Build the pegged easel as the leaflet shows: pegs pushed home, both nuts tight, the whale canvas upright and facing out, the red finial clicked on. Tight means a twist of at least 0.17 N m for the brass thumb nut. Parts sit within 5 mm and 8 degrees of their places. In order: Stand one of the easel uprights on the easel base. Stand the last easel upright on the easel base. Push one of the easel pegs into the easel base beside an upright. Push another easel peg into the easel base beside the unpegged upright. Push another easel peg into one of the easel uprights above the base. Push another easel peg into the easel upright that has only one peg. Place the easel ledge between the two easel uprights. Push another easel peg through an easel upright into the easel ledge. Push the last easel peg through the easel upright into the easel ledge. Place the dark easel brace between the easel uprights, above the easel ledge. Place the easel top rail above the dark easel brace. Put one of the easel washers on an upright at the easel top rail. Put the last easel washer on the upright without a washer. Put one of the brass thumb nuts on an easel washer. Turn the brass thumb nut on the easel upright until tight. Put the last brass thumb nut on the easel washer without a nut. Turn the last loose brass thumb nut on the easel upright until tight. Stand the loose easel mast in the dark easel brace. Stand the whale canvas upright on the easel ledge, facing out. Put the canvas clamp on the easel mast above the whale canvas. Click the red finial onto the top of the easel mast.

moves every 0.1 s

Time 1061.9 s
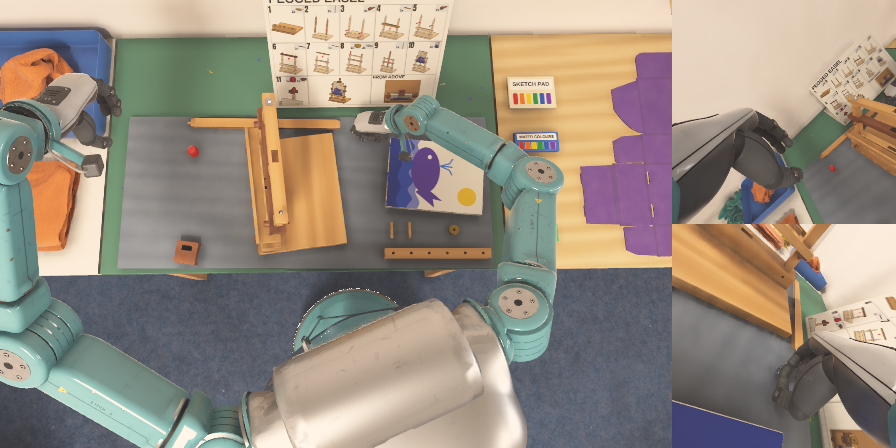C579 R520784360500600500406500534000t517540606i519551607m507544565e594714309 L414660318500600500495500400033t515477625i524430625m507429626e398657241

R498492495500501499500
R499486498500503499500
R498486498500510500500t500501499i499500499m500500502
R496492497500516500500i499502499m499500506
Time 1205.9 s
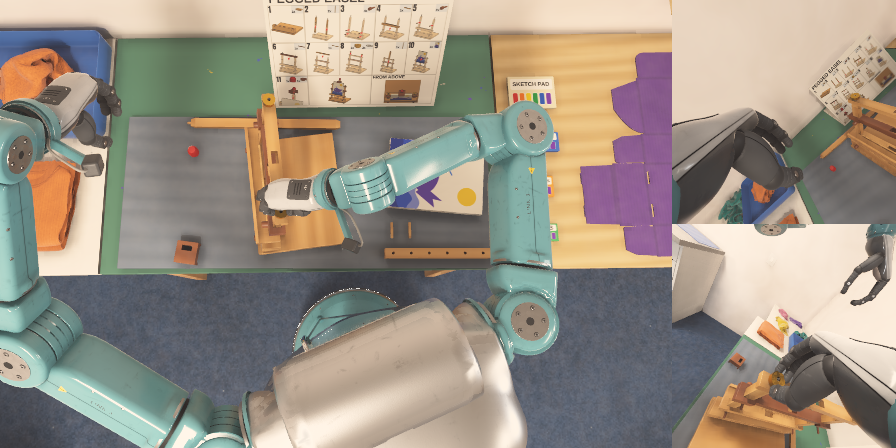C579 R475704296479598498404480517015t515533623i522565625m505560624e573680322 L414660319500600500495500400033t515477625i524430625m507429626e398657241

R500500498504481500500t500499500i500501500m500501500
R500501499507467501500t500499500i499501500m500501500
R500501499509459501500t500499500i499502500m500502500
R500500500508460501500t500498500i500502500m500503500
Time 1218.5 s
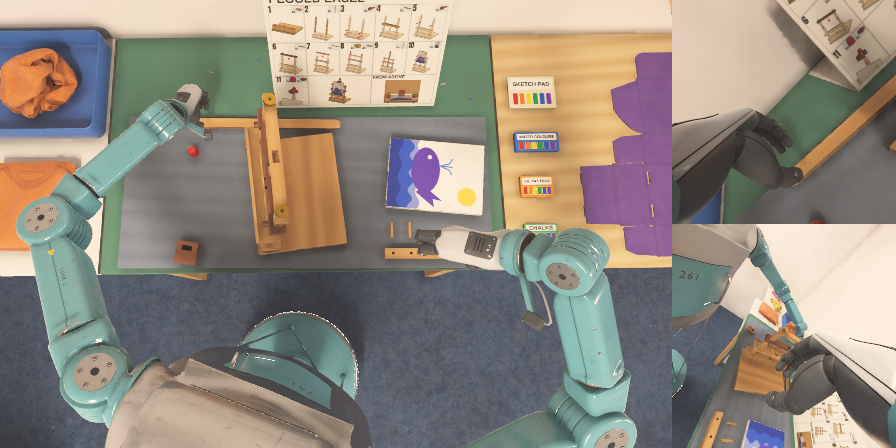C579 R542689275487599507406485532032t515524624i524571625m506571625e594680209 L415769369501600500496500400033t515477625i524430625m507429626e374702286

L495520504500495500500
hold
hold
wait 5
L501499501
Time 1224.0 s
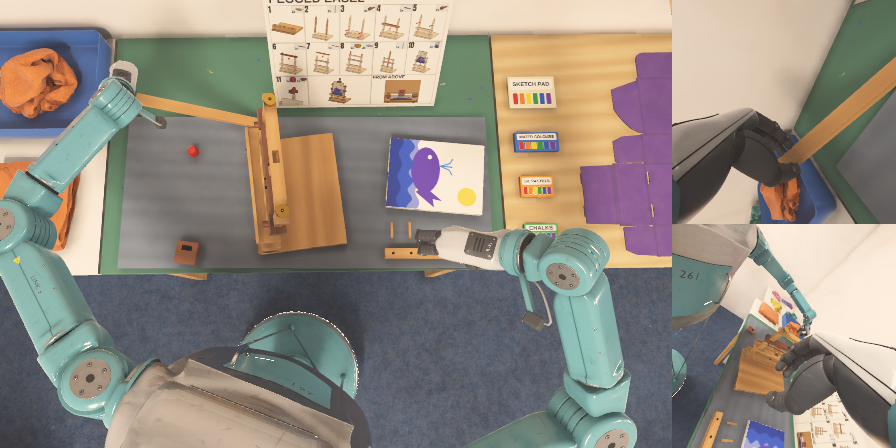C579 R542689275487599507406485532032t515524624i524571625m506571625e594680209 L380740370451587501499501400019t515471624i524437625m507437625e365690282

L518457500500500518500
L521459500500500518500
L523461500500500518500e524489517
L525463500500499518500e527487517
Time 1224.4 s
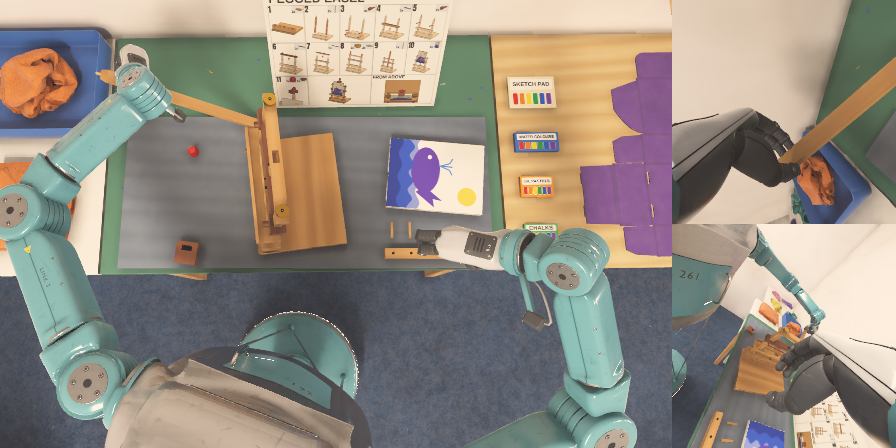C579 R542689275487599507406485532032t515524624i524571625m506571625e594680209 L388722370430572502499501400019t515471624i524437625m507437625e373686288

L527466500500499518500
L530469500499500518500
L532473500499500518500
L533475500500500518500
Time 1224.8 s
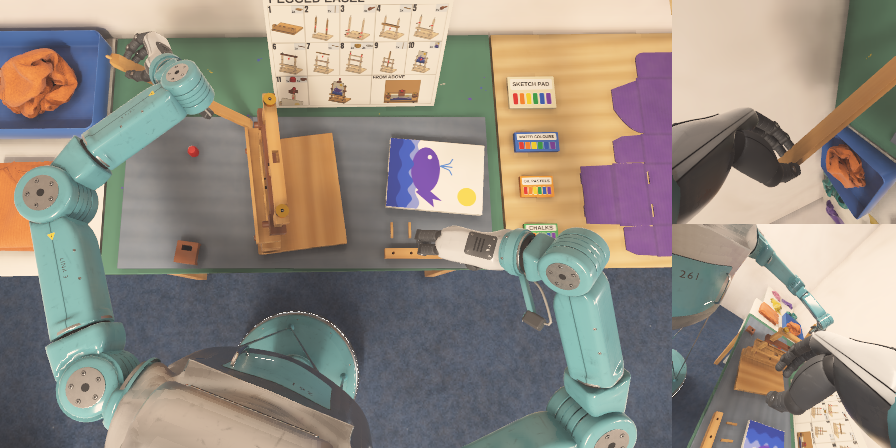C579 R542689275487599507406485532032t515524624i524571625m506571625e594680209 L398710370416554501499500400019t515471624i524437625m507437625e386682295

L533479500500500517500
L530483499500500516500
L522489499500500511500
L510495500500500505500
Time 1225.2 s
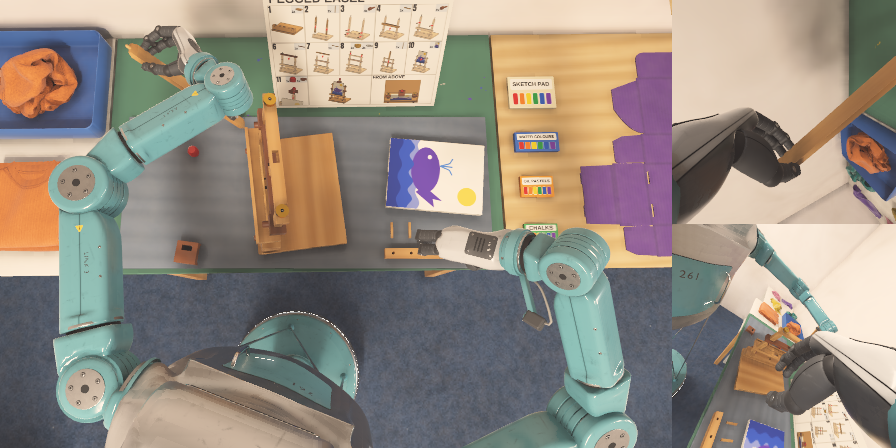C579 R543689275487599507406485532032t515524624i524571625m506571625e594680209 L410701370406534501499500400019t515471624i524437625m507437625e400680298

L502499500
hold
hold
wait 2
L500501501
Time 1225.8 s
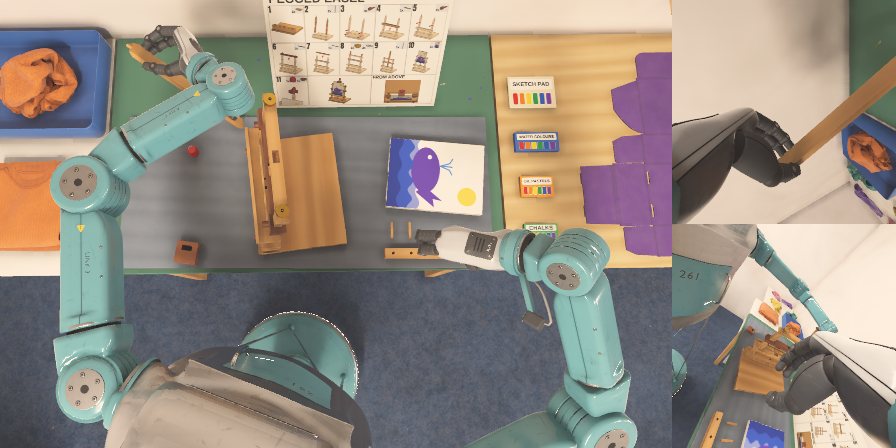C579 R543689275487599507406485532032t515524624i524571625m506571625e594680209 L410701370406534501499500400019t515471624i524437625m507437625e400680299

L500502501
hold
hold
R489504502497506497500 L500490499500504501500
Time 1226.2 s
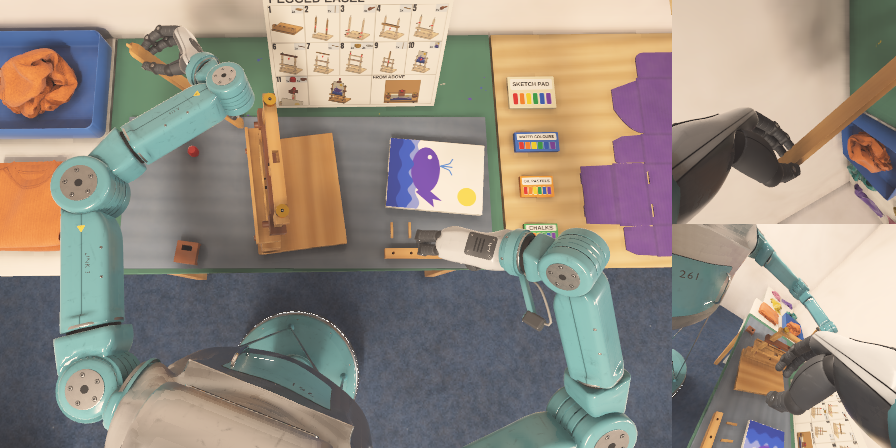C579 R542689275487599507407486532032t515524624i524571625m506571625e594680209 L410701370406534502498500400019t515471624i524437625m507437625e401680299

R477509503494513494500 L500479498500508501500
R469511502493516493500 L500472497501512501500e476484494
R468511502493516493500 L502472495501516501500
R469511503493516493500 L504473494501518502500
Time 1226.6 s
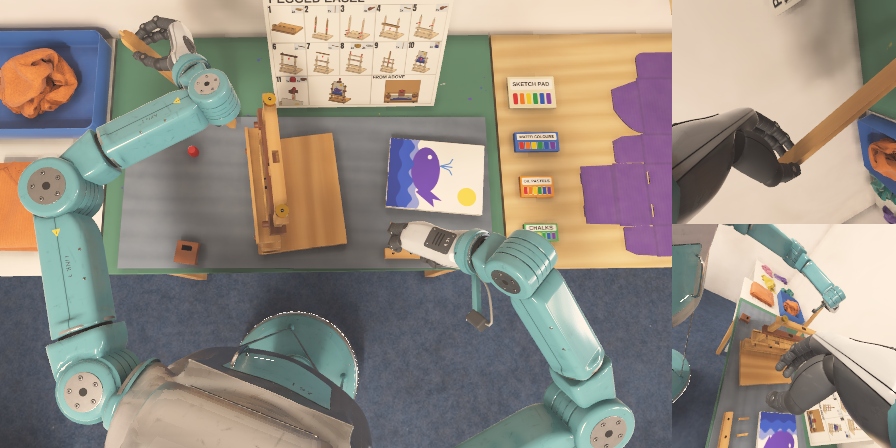C579 R530693276498600498415499553032t515524624i524571625m506571625e592677214 L411690369407532521479501402019t515471624i524437625m507437625e392675297

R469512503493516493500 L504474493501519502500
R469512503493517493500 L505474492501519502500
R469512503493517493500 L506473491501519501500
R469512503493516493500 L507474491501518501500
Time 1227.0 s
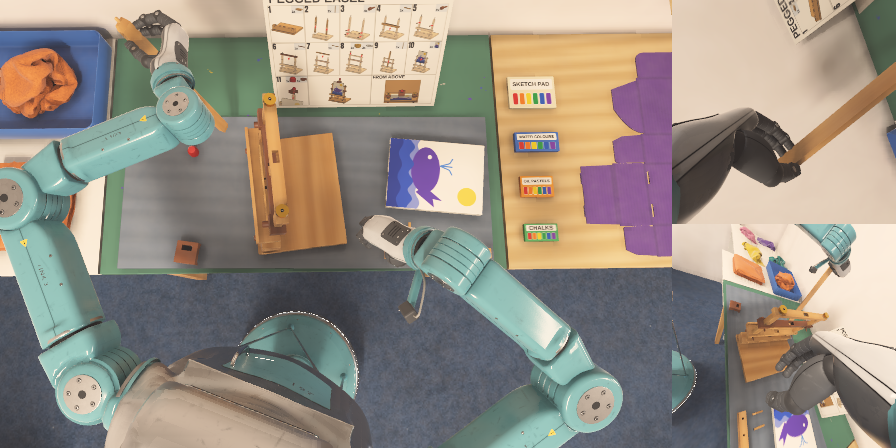C579 R518699277507599487431514571032t515524624i524571625m506571625e586673223 L414679367416529546453502412019t515471624i524437625m507437625e380671292

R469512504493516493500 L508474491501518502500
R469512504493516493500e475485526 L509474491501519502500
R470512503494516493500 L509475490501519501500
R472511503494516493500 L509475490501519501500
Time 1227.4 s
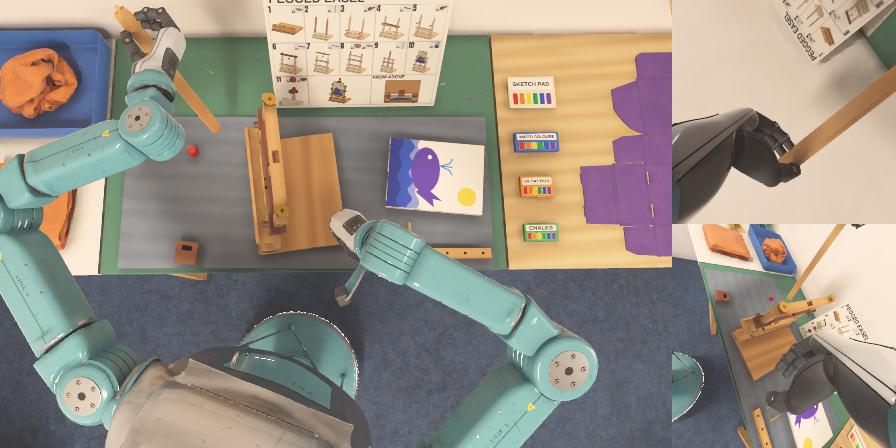C579 R505704278513596475451528583032t515524624i524571625m506571625e575667235 L418669363431526567431502428019t515471624i524437625m507437625e371669287

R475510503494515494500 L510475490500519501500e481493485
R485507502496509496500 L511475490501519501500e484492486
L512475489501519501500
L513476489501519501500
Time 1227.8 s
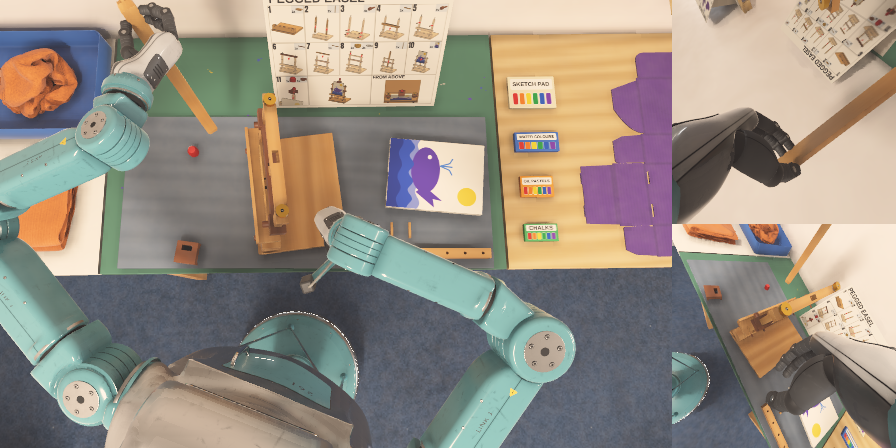C579 R500706278514594468462535586032t515524624i524571625m506571625e567665241 L423658360451524584414501450019t515471624i524437625m507437625e364667281

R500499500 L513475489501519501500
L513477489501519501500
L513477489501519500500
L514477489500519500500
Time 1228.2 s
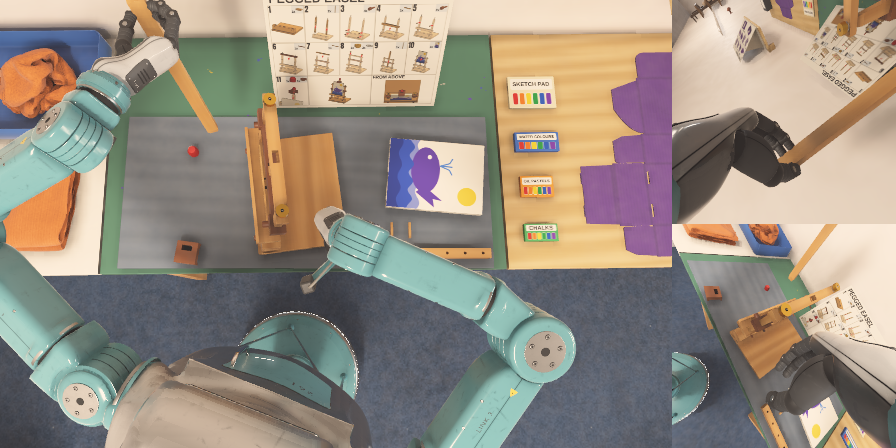C579 R500706278514594469462534586032t515524624i524571625m506571625e567665241 L430648355476522594403501475019t515471624i524437625m507437625e360666278

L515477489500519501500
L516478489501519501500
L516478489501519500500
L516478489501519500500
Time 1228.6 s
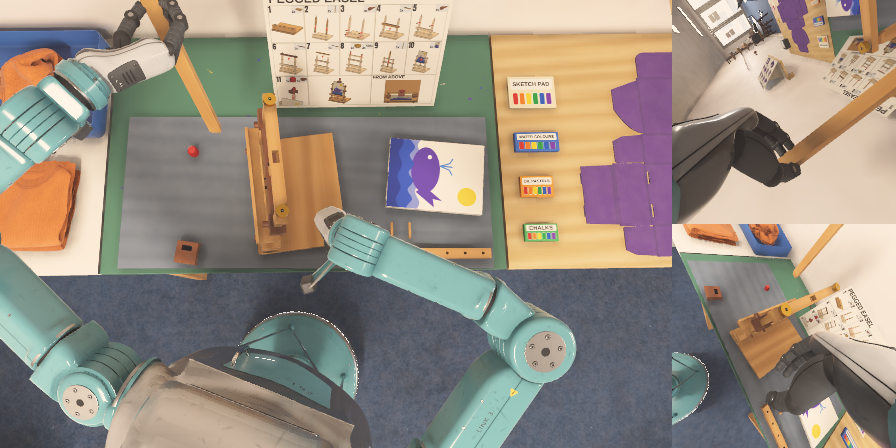C579 R500706278514594469462534586032t515524624i524571625m506571625e567665241 L438639351502521598400500502019t515471624i524437625m507437625e360664277

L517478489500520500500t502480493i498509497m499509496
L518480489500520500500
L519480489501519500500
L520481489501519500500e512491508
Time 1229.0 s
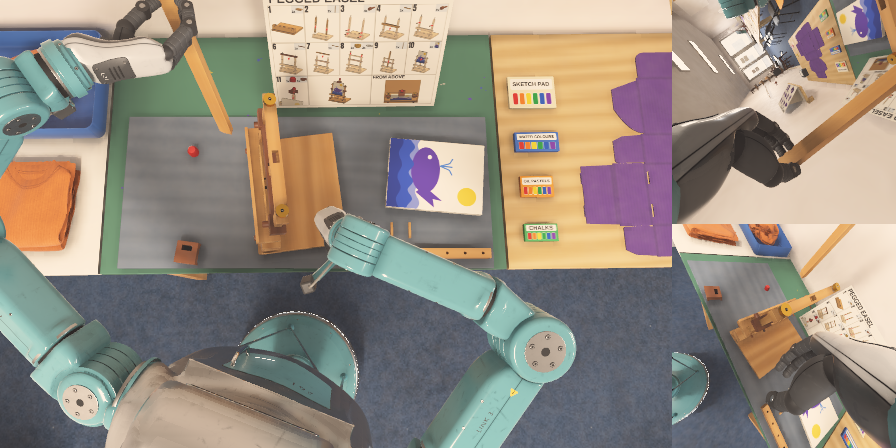C579 R500706278514594469462534586032t515524624i524571625m506571625e567665241 L446630346529521593405500530019t516471624i524437625m506437625e363662279

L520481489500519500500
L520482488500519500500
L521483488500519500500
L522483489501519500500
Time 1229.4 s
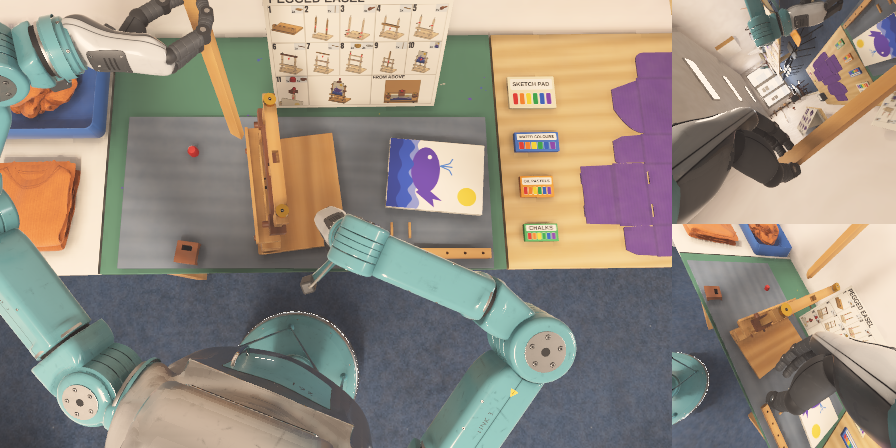C579 R500706278514594469462534586032t515524624i524571625m506571625e567665241 L456623340554521582416500555019t516471624i524437625m506437625e369659283

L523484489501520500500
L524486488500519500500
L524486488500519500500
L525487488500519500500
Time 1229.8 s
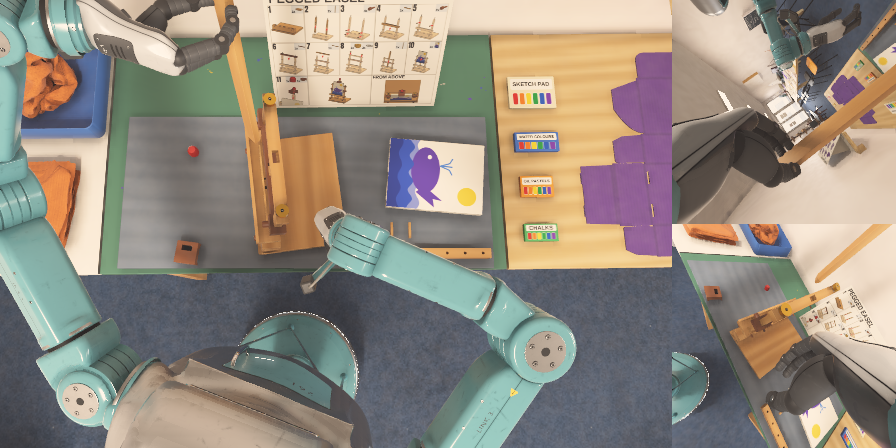C579 R500706278514594469462534586032t515524624i524571625m506571625e567665241 L466616335574520564435499576019t516471624i524437625m506437625e381656289

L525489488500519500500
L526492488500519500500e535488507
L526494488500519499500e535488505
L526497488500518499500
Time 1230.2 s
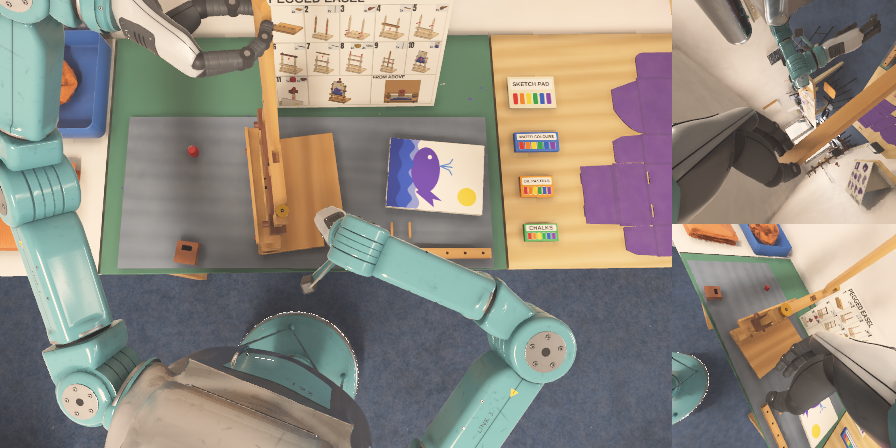C579 R500706278514594469462534586032t515524624i524571625m506571625e567665241 L478613329589520541459500591019t516471624i524437625m506437625e396651292

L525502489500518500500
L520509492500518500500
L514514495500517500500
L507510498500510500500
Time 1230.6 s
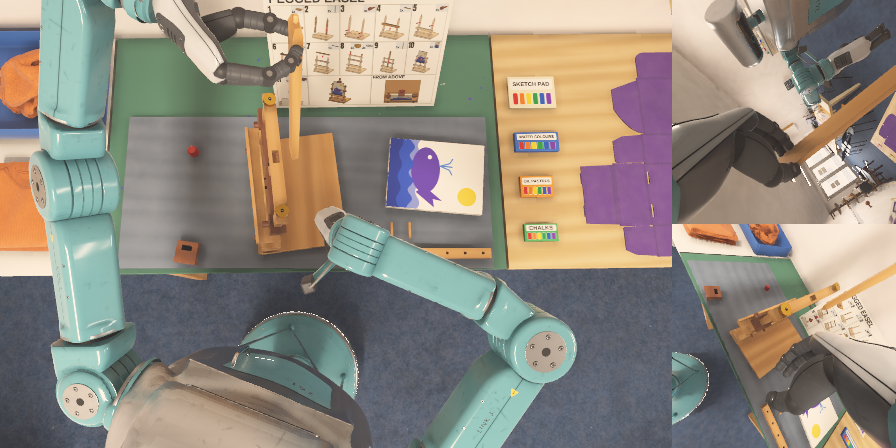C579 R500706278514594469462534586032t515524624i524571625m506571625e567665241 L485617325597520517482500598019t516471624i524437625m506437625e411649293

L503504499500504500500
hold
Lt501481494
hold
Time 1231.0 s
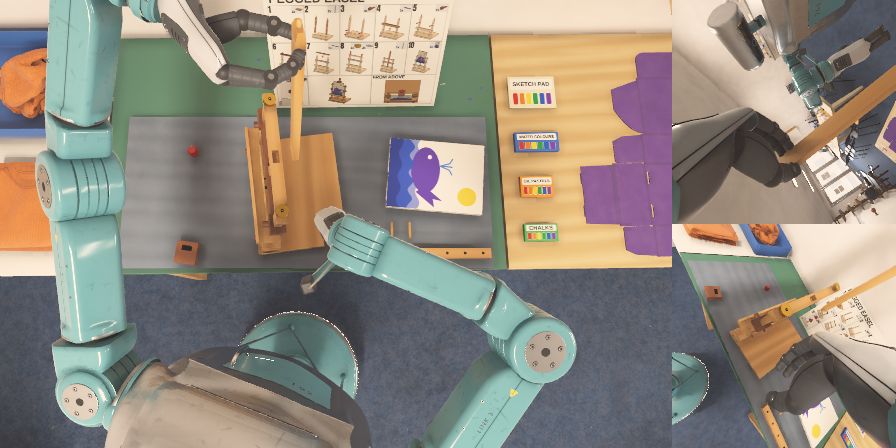C579 R500706278514594469462534586032t515524624i524571625m506571625e567665241 L486618325597519516484500599019t516471624i524437625m506437625e414648293

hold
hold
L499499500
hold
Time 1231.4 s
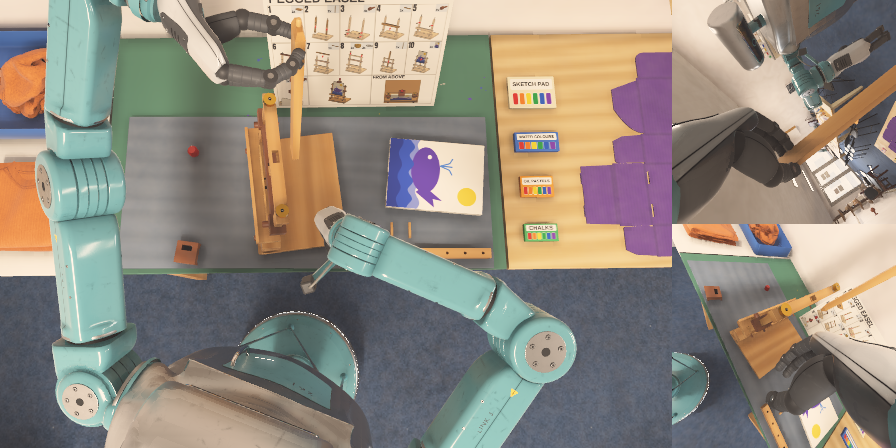C579 R500706278514594469462534586032t515524624i524571625m506571625e567665241 L486617325597519516484500599019t516471624i524437625m506437625e413648293

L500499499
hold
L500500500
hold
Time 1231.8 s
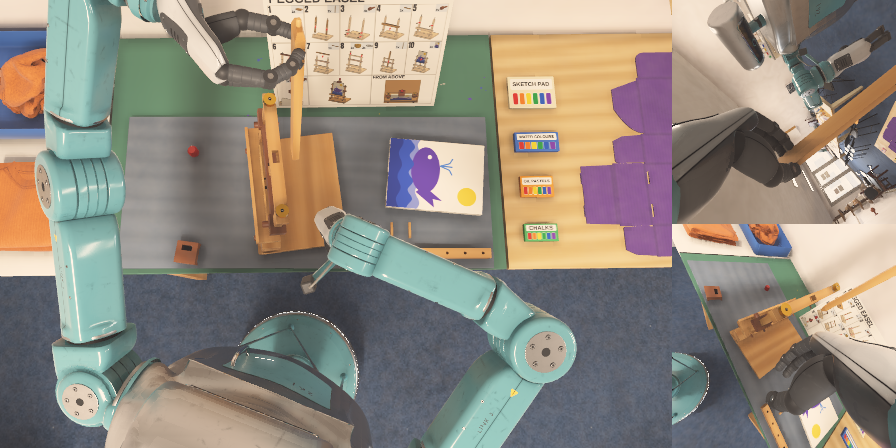C579 R500706278514594469462534586032t515524624i524571625m506571625e567665241 L486617325597519516484500599019t516471624i524437625m506437625e413648293

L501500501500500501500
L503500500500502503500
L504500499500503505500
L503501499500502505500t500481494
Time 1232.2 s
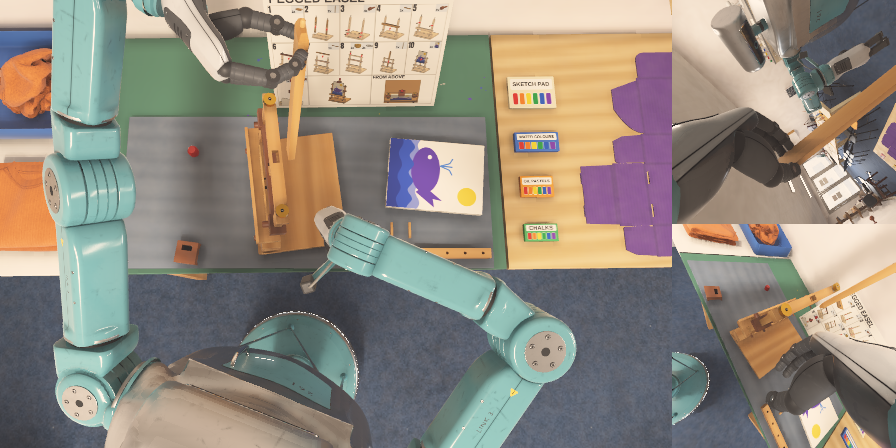C579 R500706278514594469462534586032t515524624i524571625m506571625e567665241 L487618324596524513486499599019t516471624i524437625m506437625e419644290

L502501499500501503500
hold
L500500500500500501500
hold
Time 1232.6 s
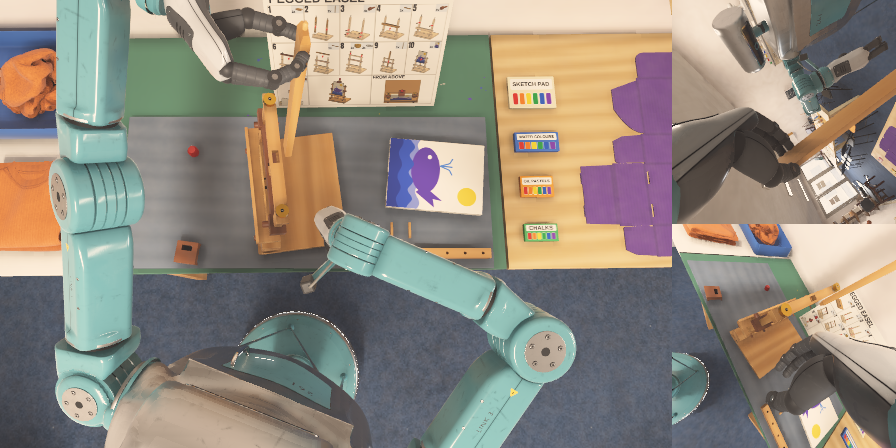C579 R500706278514594469462534586032t515524624i524571625m506571625e567665241 L487618324596526513487499599019t515471624i524437625m506437625e424640287

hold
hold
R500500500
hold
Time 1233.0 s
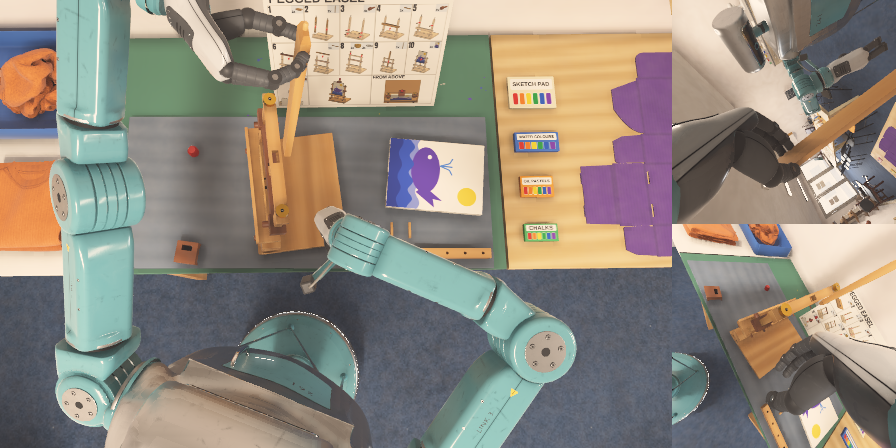C579 R500706278514594469462534586032t515524624i524571625m506571625e567665241 L487618324596526513487499599019t515471624i524437625m506437625e424640287

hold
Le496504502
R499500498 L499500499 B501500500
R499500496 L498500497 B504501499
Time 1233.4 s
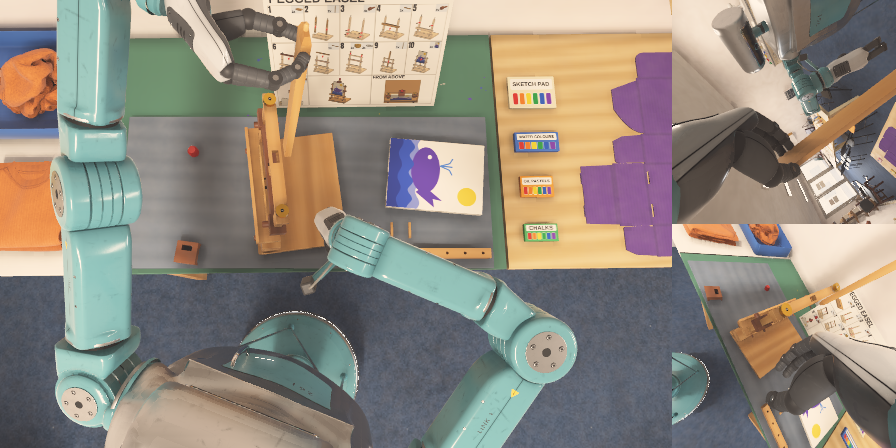C579 R500706278514594469462534586032t515524624i524571625m506571625e567665241 L487618324596526513487499599019t515471624i524437625m506437625e423641288

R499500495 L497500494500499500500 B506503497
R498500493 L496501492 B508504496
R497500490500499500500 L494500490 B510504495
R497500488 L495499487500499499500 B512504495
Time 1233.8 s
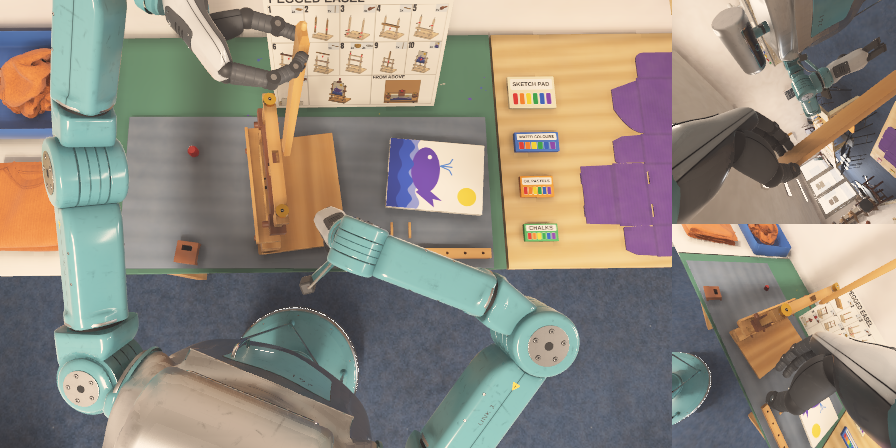C579 R500706278514594469462534586032t515524624i524571625m506571625e569665243 L487618324596526513487499599019t515471624i524437625m506437625e415648297

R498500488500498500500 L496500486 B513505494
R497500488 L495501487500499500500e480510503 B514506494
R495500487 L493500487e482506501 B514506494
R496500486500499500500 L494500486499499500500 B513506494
